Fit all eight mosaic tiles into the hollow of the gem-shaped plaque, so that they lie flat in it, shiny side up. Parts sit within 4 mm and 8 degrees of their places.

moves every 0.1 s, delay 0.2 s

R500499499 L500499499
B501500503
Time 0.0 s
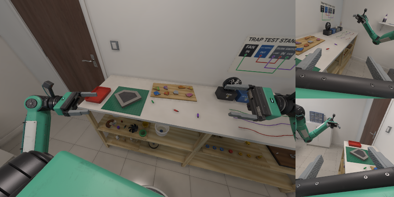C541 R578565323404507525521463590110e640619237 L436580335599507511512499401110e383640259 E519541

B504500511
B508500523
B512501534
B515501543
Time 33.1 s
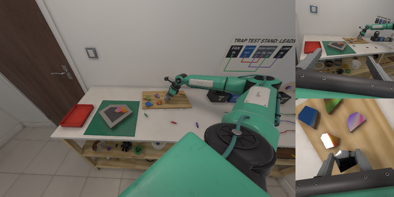C541 R536637410467593519534493594052e622563339 L378580233545507589589499455110e411640148 E463541

R451484478509512492500e468505529
R450486477506512496500e464505530
R447490474501512502500e461505529
R446493474498512507500
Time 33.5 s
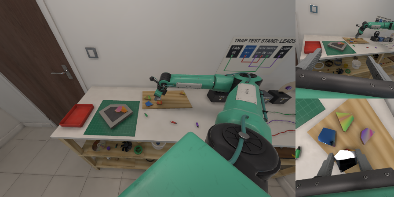C541 R515628400486592536548474584052e612564348 L378580233545507589589499455110e411640147 E463541

R446496474496511509500
R446497474496511510500
R445498473495511510500
R444499473495511510500e454508518
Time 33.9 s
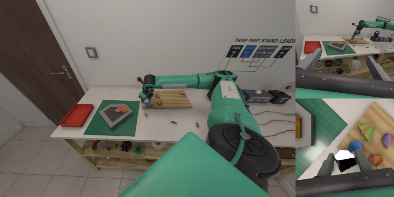C541 R491626389483592536564482575052e595567360 L378580233545507589589499455110e411640147 E463541

R445503474495511509500e452507516
R445505474495510508500
R446508474497510506500
R449511475500509503500
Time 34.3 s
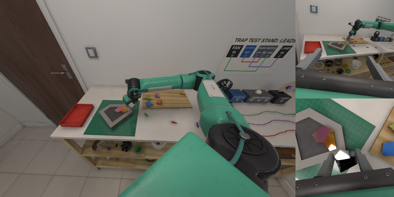C541 R467626377477592532578498563052e575570367 L378579233545507589589499455110e411640147 E463541

R453513477502508501500
R459514480502507500500
R472516486502505500500
R485516492e478506497
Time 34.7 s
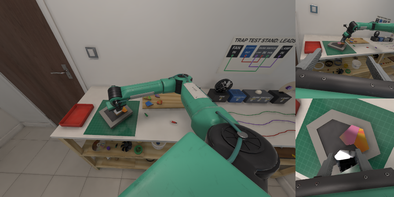C541 R444632366478591535585501552052e550577370 L378579233545507589589499455110e411640147 E463541

R495509496e490502498
hold
R502500500500500500500
hold
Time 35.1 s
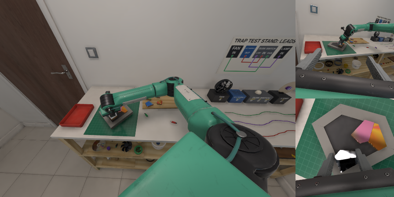C541 R438638363479590537587500549052e539581369 L378580233545507589589499455110e412640147 E463541

hold
hold
hold
R503499500
hold
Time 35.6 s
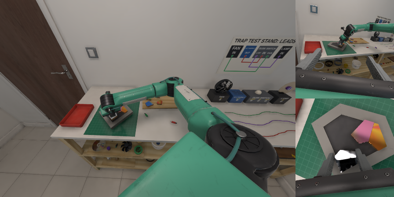C541 R438638363479590537587500549052e539581369 L378580233545507589589499455110e412640147 E463541

hold
hold
R501499500500501500500
R500500500
R500502500
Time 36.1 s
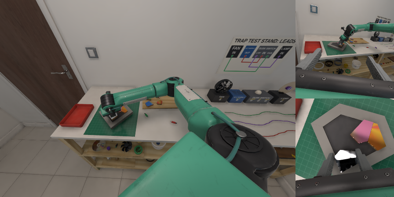C541 R438638364479590537587500549052e539581369 L378580233545507589589499455110e412640147 E463541

R501504499
R501504499
R501504500
R501504500
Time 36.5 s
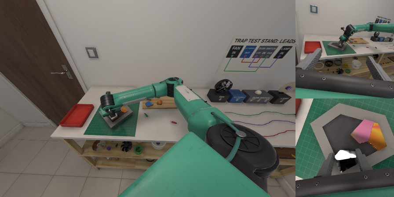C541 R438639364480590537588499548052e539582369 L378580233545507589589499455110e412640147 E463541

R501504500
R501504499
R501504499
R501503499
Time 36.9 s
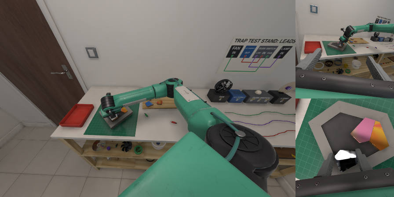C541 R438641364480590538588499548052e538583368 L378580233545507589589499455110e412640147 E463541

R501502498
R501501498
R502501499
R502501499
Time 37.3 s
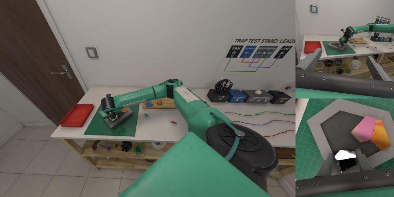C541 R438643363480590538588500548052e538584368 L378580233545507589589499455110e412640147 E463541

hold
hold
hold
R501499499500501500514
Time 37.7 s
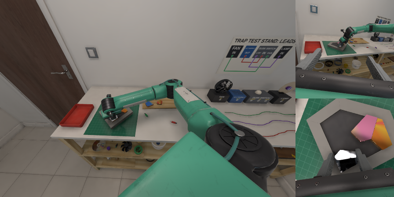C541 R438644363480590538587500548052e538584368 L378580233545507589589499455110e412640147 E463541

R501499499500501500507
hold
hold
hold
hold
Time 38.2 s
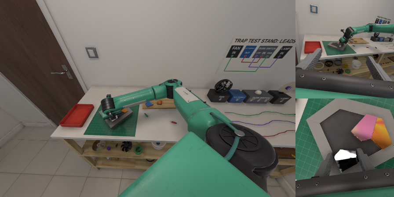C541 R438644363480590538588499548059e538584368 L378580233545507589589499455110e412640147 E463541

R501491500
R503483501
R509478504499499500500
R517477508499498500500
R532480516499497501500
